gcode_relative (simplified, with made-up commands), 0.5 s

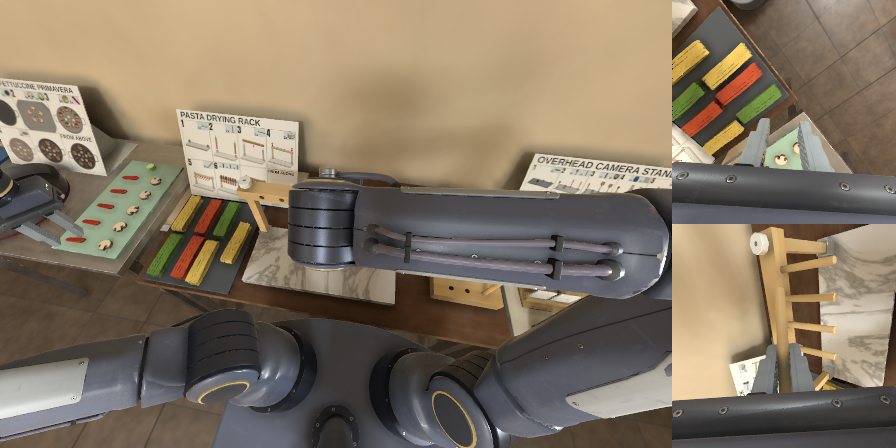R 309 38 378, 66 -1 -76, -75 4 -66, 11. L 212 599 303, 0 0 -100, -72 69 0, 30. Base. Camera 41 13 731, 55 9 -83, 16 -99 0

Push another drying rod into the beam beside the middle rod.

T1 G91 G1 X-18.9 Y92.1 Z18.2 A-15.9 B-1.2 C29.2 S0.0
T2 G91 G1 X0.0 Y-0.1 Z-0.5
